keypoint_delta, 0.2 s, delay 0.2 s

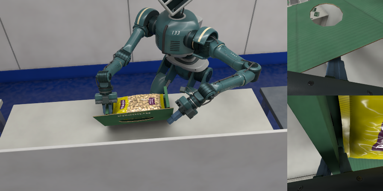R -231 1077 1078, 3 89 -46, 100 -1 6, 16. L 80 955 910, -78 54 -31, 50 84 20, 0. Base. Camera 1123, -3 66 75, 100 4 0

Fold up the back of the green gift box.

R502505499513501505481502503 L501406558484489531485488535 B500500500
